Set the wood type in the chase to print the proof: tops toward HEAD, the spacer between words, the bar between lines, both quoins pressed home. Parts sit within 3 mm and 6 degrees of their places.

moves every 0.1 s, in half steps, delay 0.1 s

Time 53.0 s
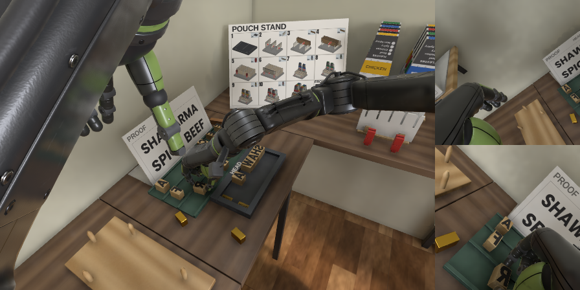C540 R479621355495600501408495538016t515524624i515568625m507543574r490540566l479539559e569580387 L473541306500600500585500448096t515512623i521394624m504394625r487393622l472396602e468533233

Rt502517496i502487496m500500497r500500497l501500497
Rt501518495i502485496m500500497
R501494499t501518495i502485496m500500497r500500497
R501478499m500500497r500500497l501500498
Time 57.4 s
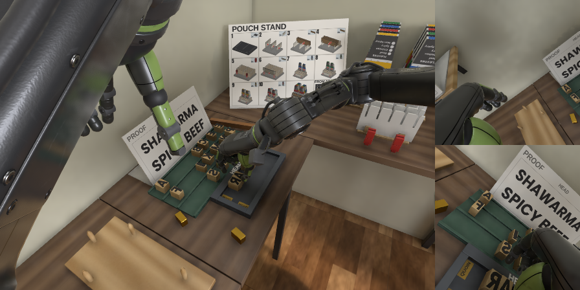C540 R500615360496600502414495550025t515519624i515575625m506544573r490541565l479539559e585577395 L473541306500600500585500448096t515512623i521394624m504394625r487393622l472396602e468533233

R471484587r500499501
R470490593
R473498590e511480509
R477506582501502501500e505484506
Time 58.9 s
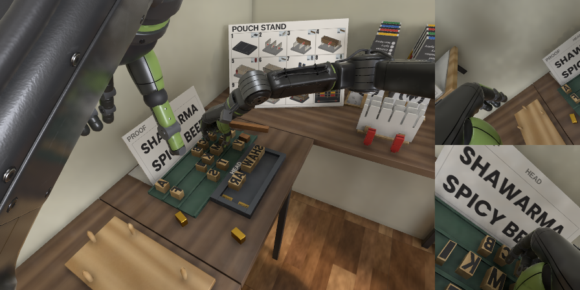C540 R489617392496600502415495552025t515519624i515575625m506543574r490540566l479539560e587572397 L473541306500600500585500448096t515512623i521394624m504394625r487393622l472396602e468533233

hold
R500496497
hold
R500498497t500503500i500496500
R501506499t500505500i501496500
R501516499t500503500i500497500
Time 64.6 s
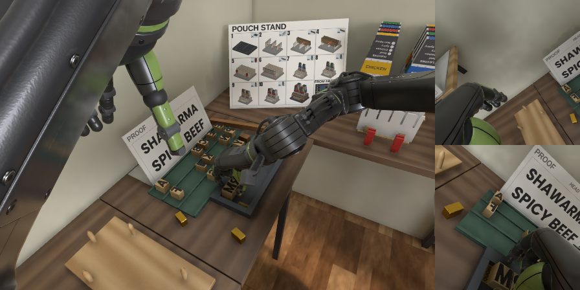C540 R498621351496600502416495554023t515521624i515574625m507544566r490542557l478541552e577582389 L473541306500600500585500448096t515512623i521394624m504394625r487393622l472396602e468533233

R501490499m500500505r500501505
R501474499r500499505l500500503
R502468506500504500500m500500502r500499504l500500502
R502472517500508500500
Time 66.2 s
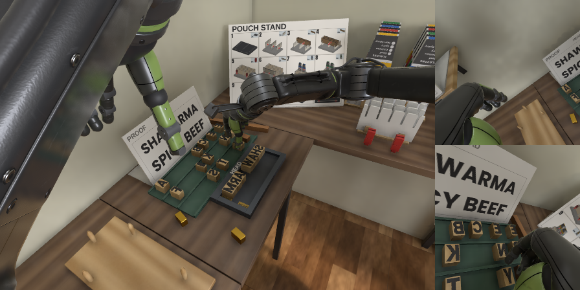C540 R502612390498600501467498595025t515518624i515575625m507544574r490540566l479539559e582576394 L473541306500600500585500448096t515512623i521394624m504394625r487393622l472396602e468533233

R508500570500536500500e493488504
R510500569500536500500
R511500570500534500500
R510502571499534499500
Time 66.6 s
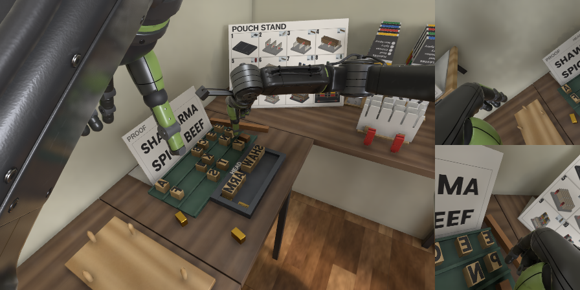C540 R503613407498600501494499600025t515518624i515575625m507544574r490540566l479539559e581574395 L473541306500600500585500448096t515512623i521394624m504394625r487393622l472396602e468533233

R510504569499536499500
R510506563500536500500
R507508547500532500500
R505514530500526500500
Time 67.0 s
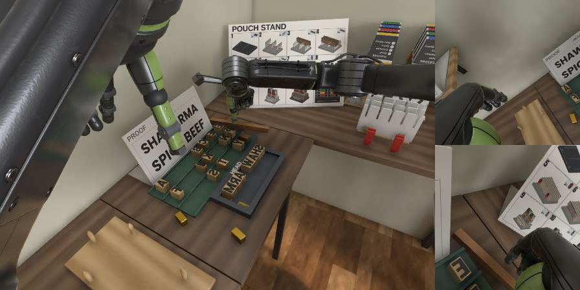C540 R505615423499600499523501597025t515519624i515575625m507544574r490540566l479539559e576573393 L473541306500600500585500448096t515512623i521394624m504394625r487393622l472396602e468533233

R503514516503518500500
R502506506503508500500
hold
hold
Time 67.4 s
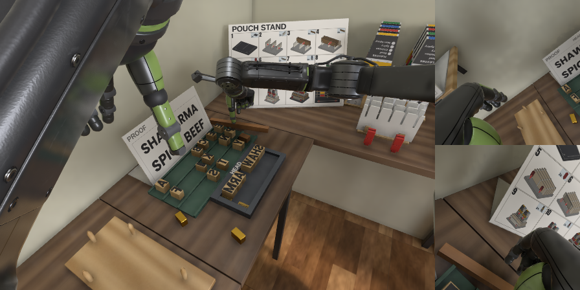C540 R506617427500600500534500594025t515518624i515575625m507544574r490540566l479539559e574574392 L473541306500600500585500448096t515512623i521394624m504394625r487393622l472396602e468533233

R502508496t500505500i500496500
R502520496
R500526497t500505500i500496500
R501524499t500504500i500496500
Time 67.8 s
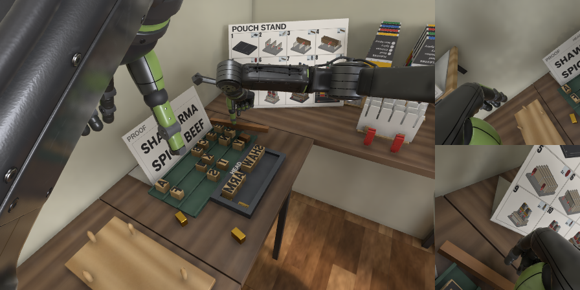C540 R506620427500600500534500594021t515522624i515572625m507544574r490540566l479539559e574575392 L473541306500600500585500448096t515512623i521394624m504394625r487393622l472396602e468533233

R503518497t500504500i500496500
R503512497t500502500i500498500
R501506499t501508498i501493498m500500499r500500498l500500499
Rt500503499i500497499m499500500r500500499l500499500
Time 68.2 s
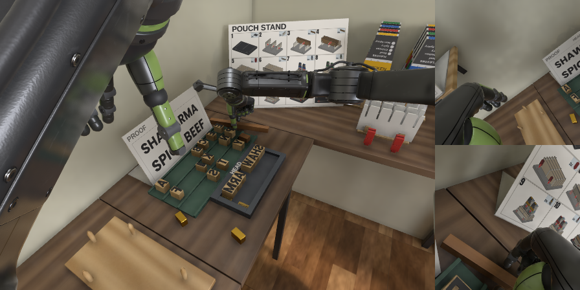C540 R506624426499600500534500594015t515526624i516568625m507544574r490540566l479539559e575577391 L473541306500600500585500448096t515512623i521394624m504394625r487393622l472396602e468533233

Rt501509498i501492498m500500498r500500498l500500498
Rt501512497i501489497m500500497r500500497l501500497
Rt500500501i499501501m500500501r500500501l500500501
Rt499495502i499505502
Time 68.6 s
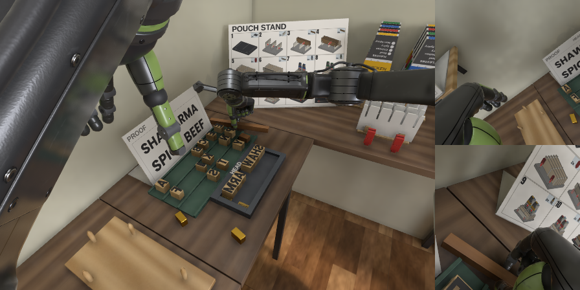C540 R506625427500600500534500594004t516533623i516561623m506544572r490540564l479539558e574577391 L473541306500600500585500448096t515512623i521394624m504394625r487393622l472396602e468533233

Rt500501500i500499500m500500502r500500501l500500501
Rt500510497i501490497m500500497r500500497l501501498
Rt501514496i502487496r500500497
Rt499498501i499503501m500500502r500500502l500500501
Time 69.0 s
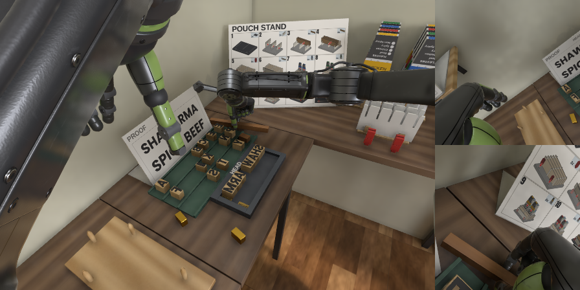C540 R506625427499600500534500594004t515533623i516561624m506543573r490540565l479539558e575577391 L473541306500600500585500448096t515512623i521394624m504394625r487393622l472396602e468533233

Rt500502500i500499500m500500502r500500502l500500501
Rt501508498i501493498m500500499r500501499l500500499
R501492499t501512497i501490497r500500497
R500472497m500500497l501500497e497484505
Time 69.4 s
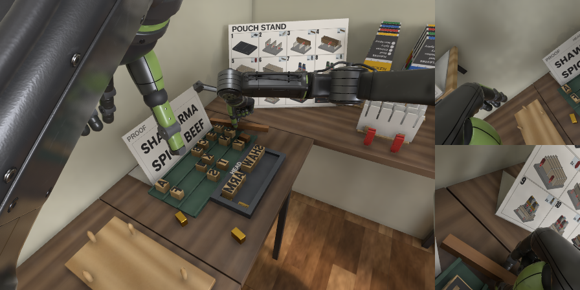C540 R506625427499600500534500594004t515534624i516562624m507543572r490540565l479539558e574577391 L473541306500600500585500448096t515512623i521394624m504394625r487393622l472396602e468533233

R502450496t501511497i501489497m500500497r500500497
R502446493500498500500i502489497m500500497l501501498
R502452485500496500500i502488496m500500497r500500497l500500498
R505466463500486500500t501512496m500500497r500500497l500500498
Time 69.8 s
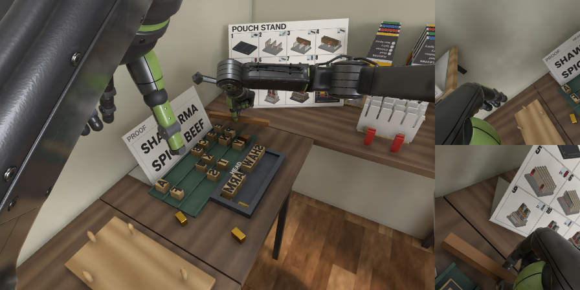C540 R506617426499600500533500594002t515535624i516561625m507544568r490540561l479540555e575573393 L473541306500600500585500448096t515512623i521394624m504394625r487393622l472396602e468533233

R508478440500476500500
R510484421500468500500m500500497r499501498l500501498
R512488412500464500500
R513492406499462499500e524504506
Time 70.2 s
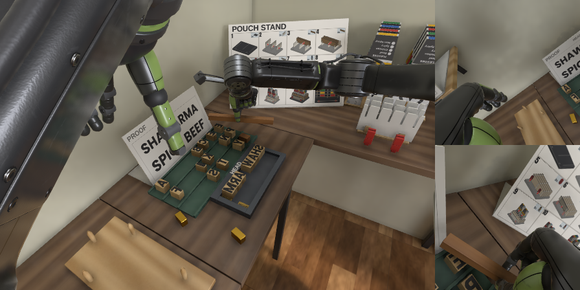C540 R508611414499600501517500598002t515535624i516561624m507544565r490540558l479540553e580574394 L473541306500600500585500448096t515512623i521394624m504394625r487393622l472396602e468533233

R514498407499462499500m500501499r500501499l500501499e520502504
R512498412499462499500
R511498418499462499500
R509498425499462499500m500501499r500501499
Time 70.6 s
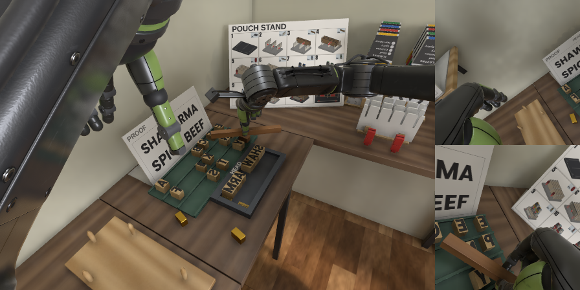C540 R510610394499600501489499599003t515535624i516561624m507544563r490541557l478541551e585575395 L473541306500600500585500448096t515512623i521394624m504394625r487393622l472396602e468533233

R507500427499462501500
R508502431499462501500
R508504437499462499500
R508504445499462499500
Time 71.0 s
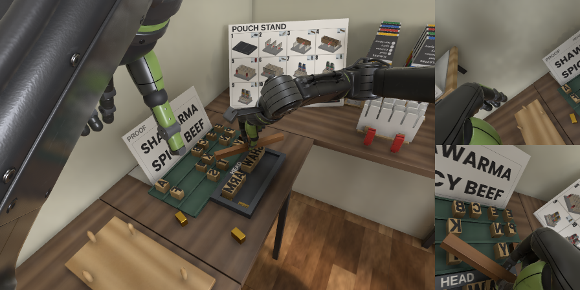C540 R512611379499600500461500592003t515535624i516561624m507545562r490542556l478541551e587577395 L473541306500600500585500448096t515512623i521394624m504394625r487393622l472396602e468533233

R506502452500462500500
R505502458500462500500e514492507
R505504463500462500500
R504504475499462501500
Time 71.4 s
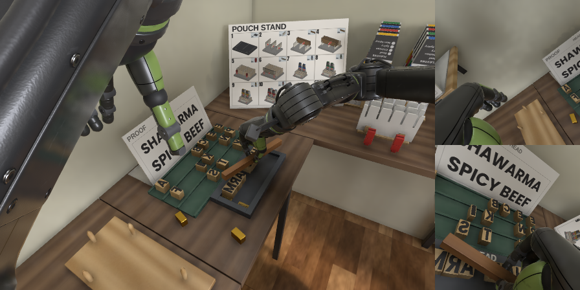C540 R513612368500600500436500577003t515535624i516561624m507545562r490542556l478541551e589577396 L473541306500600500585500448096t515512623i521394624m504394625r487393622l472396602e468533233

R503506482499464501500
R502510490500470500500
R502516496500476500500
R500510500500486500500
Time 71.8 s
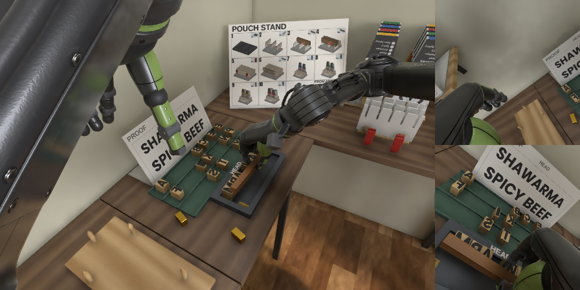C540 R514614363500600500418500557003t515535624i516561624m507545562r490542556l478541551e595575397 L473541306500600500585500448096t515512623i521394624m504394625r487393622l472396602e468533233

hold
hold
hold
R500510497504504499500
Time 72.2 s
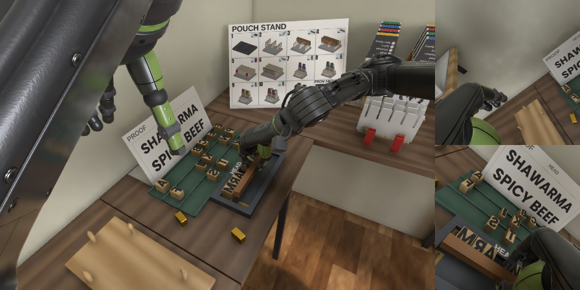C540 R514616364500600500415500552003t515535624i516561624m507545562r490542556l478541551e597575397 L473541306500600500585500448096t515512623i521394624m504394625r487393622l472396602e468533233

R499520496509506495500
R499520496507504496500
R499514499
R499508496501500499500
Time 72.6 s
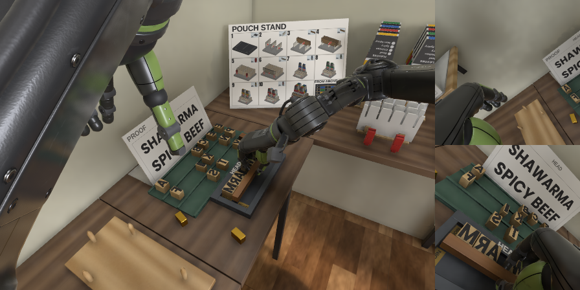C540 R513620363502600504416500554003t515535624i516561624m507545562r490542556l478541551e594577396 L473541306500600500585500448096t515512623i521394624m504394625r487393622l472396602e468533233

R496502490
R496502493499500501500
R500504500496500504500
R500506503496500504500
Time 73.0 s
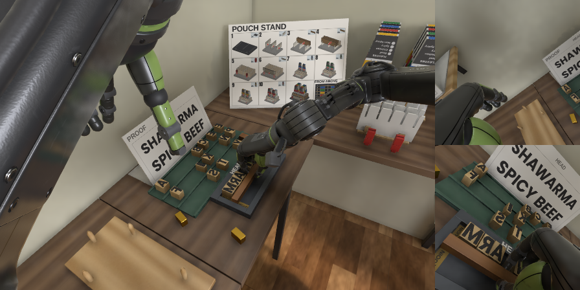C540 R513621363502600504416500554003t514535624i516561624m507545562r490542556l478541551e593579395 L473541306500600500585500448096t515512623i521394624m504394625r487393622l472396602e468533233

R498506504497500503500
hold
hold
hold
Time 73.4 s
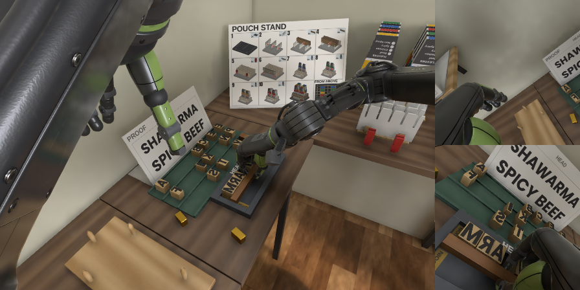C540 R512622363501600501416500554003t515535624i516561624m507545562r490542556l478541551e595579396 L473541306500600500585500448096t515512623i521394624m504394625r487393622l472396602e468533233

hold
Rt501506498i501494498
Rt499500500i500499500
Rt500498500i500502500
Rt500496500i500504500
Rt500496500i500504500
hold
Rt500496500m500499505r500500503l500499501
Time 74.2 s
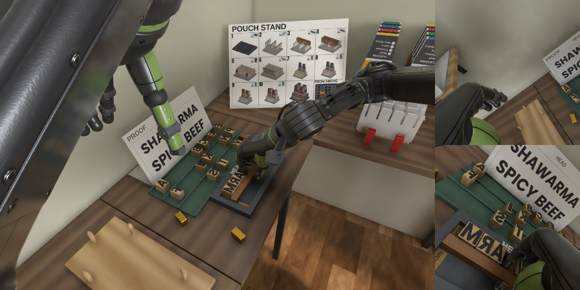C540 R512622363501600502416500554009t515531624i516564625m507545562r490542556l478541551e595579396 L473541306500600500585500448096t515512623i521394624m504394625r487393622l472396602e468533233

Rt501496500i500502500m500498507r500499504l500498505
R500490497i500502501m499499508r500498507l500499504
R500474497m500498504l500499503
R499464496m500499504r500499504l500500502
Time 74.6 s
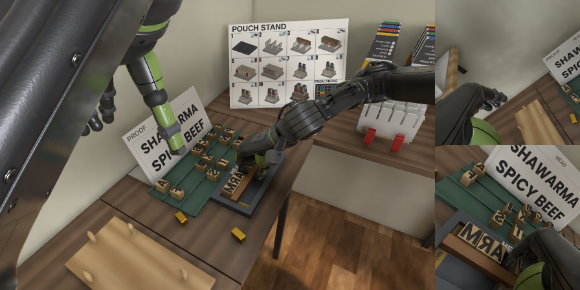C540 R512621363501600502416500555014t515526624i516568625m506543570r490540562l478540555e595578396 L473541306500600500585500448096t515512623i521394624m504394625r487393622l472396602e468533233

R493464495m500500502e484482506
R479468494t500499501m500500502r500500502l501500502
R458476495499498499500m500501502r500500502
R435482493l501500502
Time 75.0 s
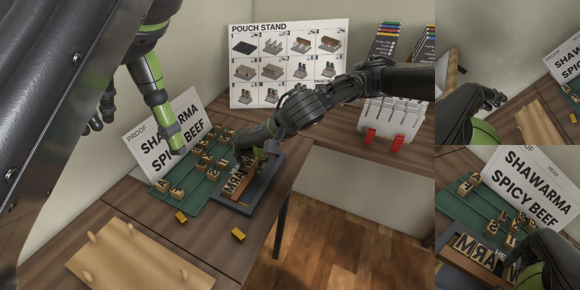C540 R510615363500600502416499554014t515526624i516568626m507543572r490540564l478540557e591576396 L473541306500600500585500448096t515512623i521394624m504394625r487393622l472396602e468533233

R417484494497500500500
R409488490
R409492487500498500500l500500501
R410496489500498500500
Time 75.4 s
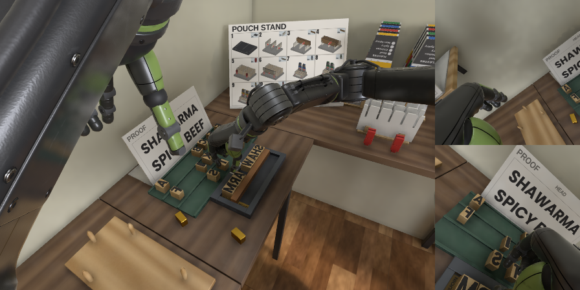C540 R493612361502600500416502554015t515525625i516568626m507543574r490540566l479540559e576576392 L473541306500600500585500448096t515512623i521394624m504394625r487393622l472396602e468533233

R410500492
R410502492499498501500e431488462
R410504492
R414506493499500501500
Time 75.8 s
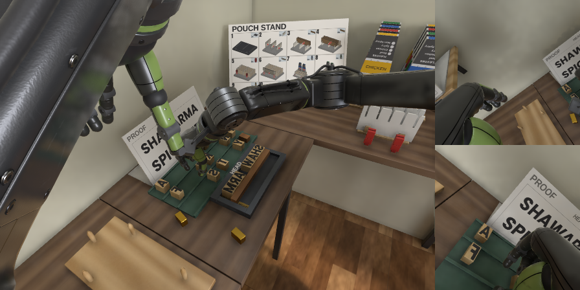C540 R473612359503600499415503553015t515525625i516568626m507543574r490540566l479540559e560575384 L473541306500600500585500448096t515512623i521394624m504394625r487393622l472396602e468533233

R422510494
R439514495500498500500
R459518496
R479516500
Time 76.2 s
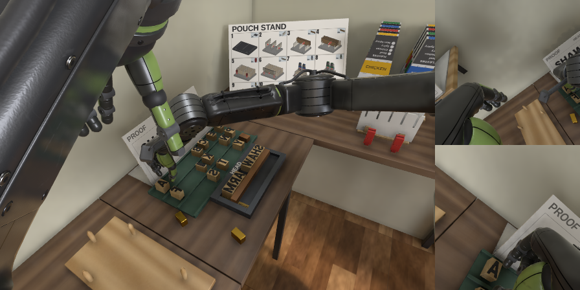C540 R456615357504600498415505552015t515525625i516568626m507543574r490540566l479540559e548573373 L472541306500600500585500448096t515512623i521394624m504394625r487393622l472396602e468533233

R493508501500500503500
hold
hold
hold
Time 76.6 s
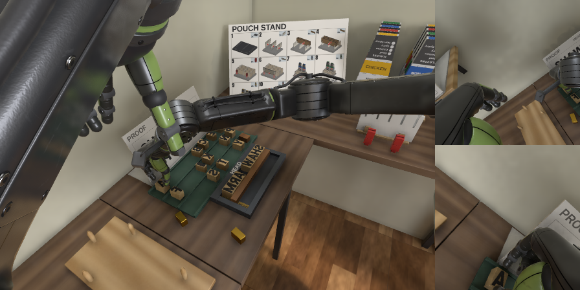C540 R453617357503600498414504552015t515525625i516568626m507543574r490540566l479540559e546573371 L473541306500600500585500448096t515512623i521394624m504394625r487393622l472396602e468533233

hold
R503498500
R504498502
hold
hold
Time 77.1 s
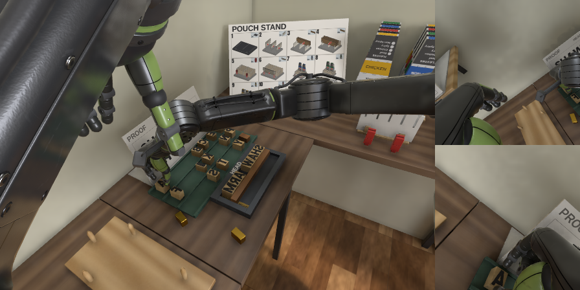C540 R453617357503600498414504552015t515525625i516568626m507543574r490540566l479540559e546573371 L473541306500600500585500448096t515512623i521394624m504394625r487393622l472396602e468533233

hold
R503508500t500497500i500503500
R503518503
R503520503
R501512501
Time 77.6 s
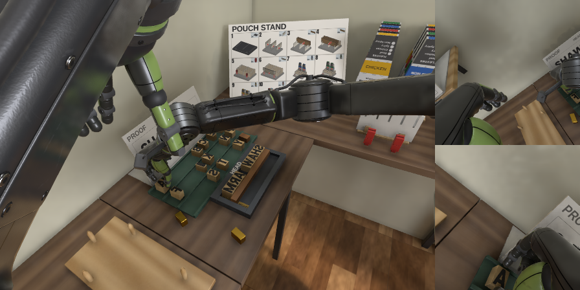C540 R453619358503600497414504552018t515523625i516570626m507543574r490540566l479540559e546574371 L473541306500600500585500448096t515512623i521394624m504394625r487393622l472396602e468533233

R503506500
hold
hold
hold
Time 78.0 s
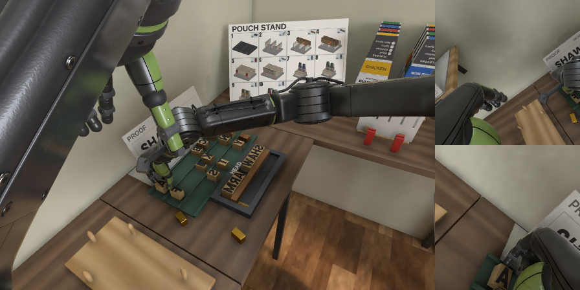C540 R453622358503600497414504552020t515522625i516571626m507543574r490540566l479540559e547575371 L473541306500600500585500448096t515512623i521394624m504394625r487393622l472396602e468533233

Rt500507500i499494500
hold
Rt500504500i500496500
Rt500506498i501494498r500500499
Rt501512496i502488496m500500497r500500497l500500498
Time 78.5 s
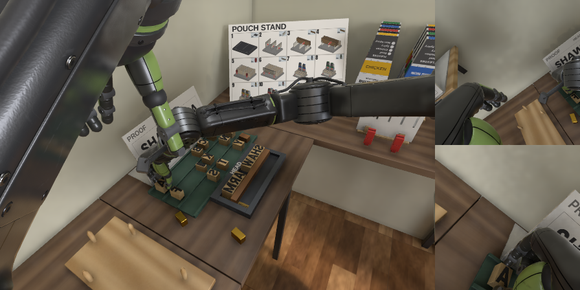C540 R453621358503600498414504552015t515526625i515568626m507543574r490540566l479540559e547575371 L473541306500600500585500448096t515512623i521394624m504394625r487393622l472396602e468533233

Rt501515496i502486496
R501488499t501517495i502484495m500500497r500500497l501500497
R501470499t501517495m500500497r500500497
R504458499i502484495m500500497r500500497l501501498
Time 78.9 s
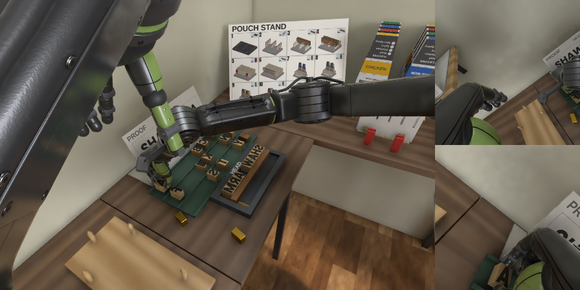C540 R453620358503600498414504552013t515527624i515567625m507544571r490540563l479540557e547575371 L472541306500600500585500448096t515512623i521394624m504394625r487393622l472396602e468533233

R510458499m500500497r500500497l500500498
R526468493i503483495m500500497r500500497l500500498e509486519
R548478484
R571484477m500500497r500501497l500501498
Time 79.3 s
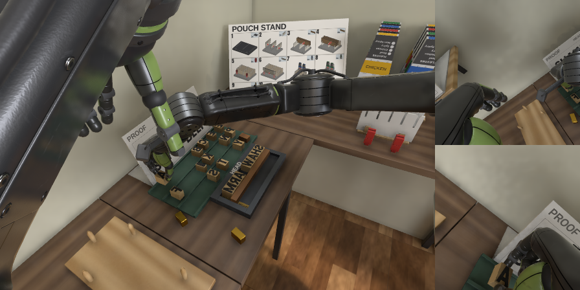C540 R458612356503600498414503552013t515527624i515567625m507544567r490540559l479540554e549572375 L472541306500600500585500448096t515512623i521394624m504394625r487393622l472396602e468533233

R588490470
R598494466
R601496464m500501498r499501499l500501498e548514530
R596504466e544514525
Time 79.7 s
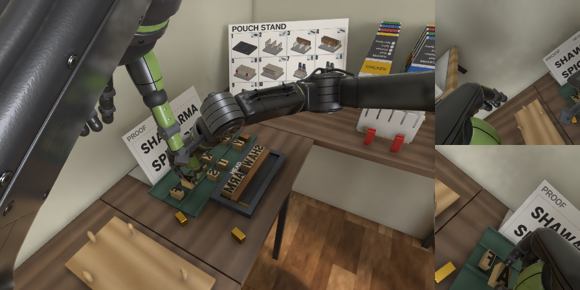C540 R476611350502600498414503552013t515527624i515567625m507544565r490541557l479541553e557575381 L473541306500600500585500448096t515512623i521394624m504394625r487393622l472396602e468533233

R583512470e539518517
R561518478t502517495r500502499e529518509
R536520487e518514503
R516518494e508510501
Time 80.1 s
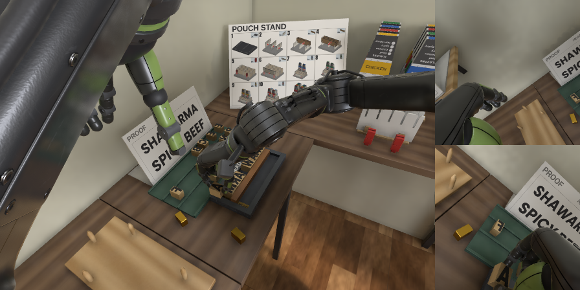C540 R491614345502600498414503552013t515527624i515567625m507545563r490542556l478542551e566579386 L473541306500600500585500448096t515512623i521394624m504394625r487393622l472396602e468533233

hold
R503500497
hold
hold
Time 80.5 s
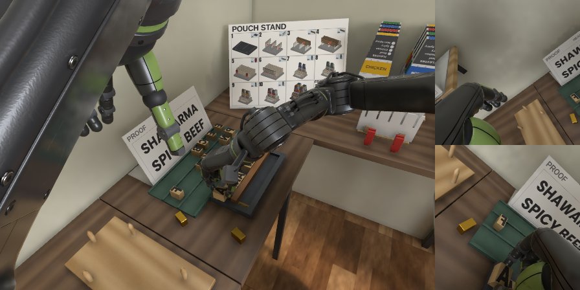C540 R492616344503600498414504552013t515527624i515567625m507545563r490543556l478542551e567580386 L473541306500600500585500448096t515512623i521394624m504394625r487393622l472396602e468533233

R506506500500504500500
R510514505
R515510514501504499500
R517504522
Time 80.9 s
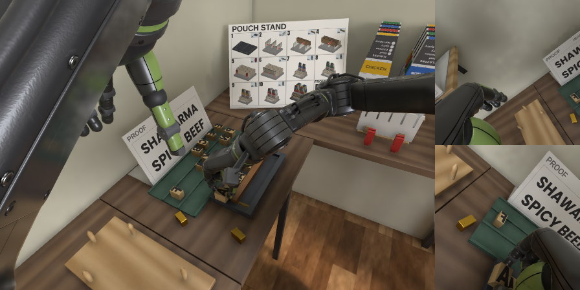C540 R493618345503600498416504553013t515527624i515567625m507545563r490543556l478542551e568581386 L473541306500600500585500448096t515512623i521394624m504394625r487393622l472396602e468533233

R518500524
R519500521
R517500517
R516500512
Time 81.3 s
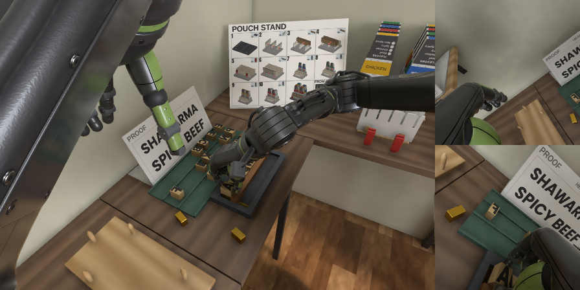C540 R497618351503600498416504554013t515527624i515567625m507545563r490543556l478542551e574581389 L473541306500600500585500448096t515512623i521394624m504394625r487393622l472396602e468533233

R511502506
R504506502
R500504500
R499500501
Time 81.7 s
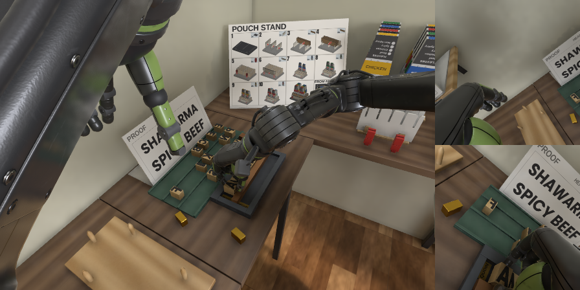C540 R499619352503600498416504554013t515527624i515567625m507545563r490543556l478542551e576581389 L473541306500600500585500448096t515512623i521394624m504394625r487393622l472396602e468533233

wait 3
Rt501509498i501491498
Rt499500500i500499500
Rt500498500i500502500
Rt500496500i500504500
Rt500493500i500507500m500499503r500499502l500499501
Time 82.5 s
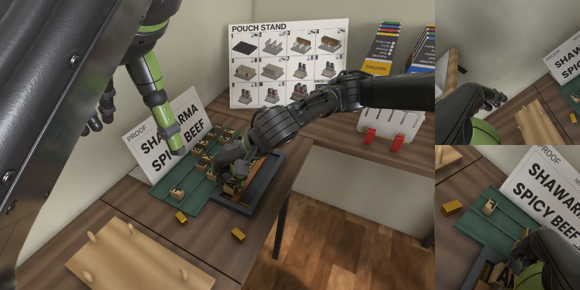C540 R498619352503600498416504554016t515526624i515568626m507545563r490543556l478542551e576581389 L473541306500600500585500448096t515512623i521394624m504394625r487393622l472396602e468533233

Rt500493500m500500506r500497503l501497503
Rt500495500m499500506r500498506l501498505
Rt500498500i500501500m499500506r500499504
R501494499m500499505l500500502
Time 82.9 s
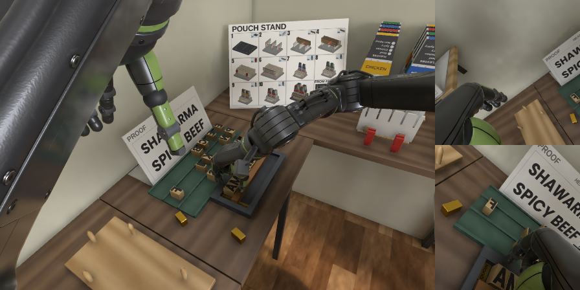C540 R498619352503600498416504554026t515519624i515575626m507544568r490540559l479539554e576581389 L473541306500600500585500448096t515512623i521394624m504394625r487393622l472396602e468533233

R501484499m500499504r500501504l500500502
R498476504m500500503
R491476511501500501500
R480480526502500506500r500500502l500500502
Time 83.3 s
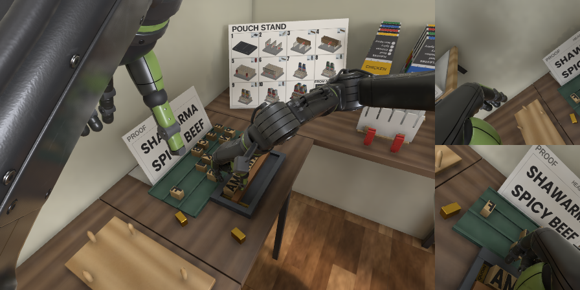C540 R498617352503600498416504554026t515518624i515575626m506543573r490541564l478539557e575580390 L473541306500600500585500448096t515512623i521394624m504394625r487393622l472396602e468533233

R471482539504498507500r500499501e504482510
R466490546505498509500e505484509
R466500543505498509500l501500501e507494505
R474510534505498509500e507502502
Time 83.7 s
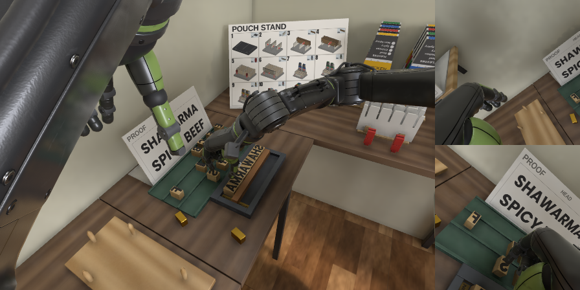C540 R492614360499600501415499553026t515518624i515575626m506544574r490541566l478539559e576577391 L473541306500600500585500448096t515512623i521394624m504394625r487393622l472396602e468533233

R483516520505498509500
R492514509
R500506503
hold
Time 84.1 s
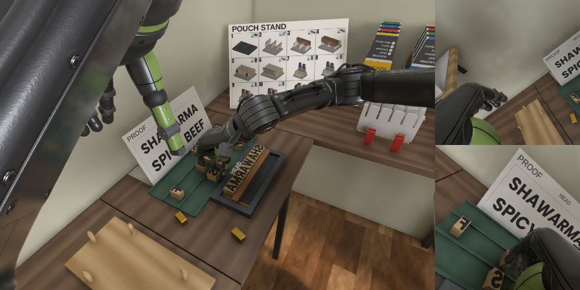C540 R487617365494600504415493552026t515518624i515575626m506544574r490540566l479539559e577578392 L473541306500600500585500448096t515512623i521394624m504394625r487393622l472396602e468533233

hold
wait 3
R500498497
hold
hold
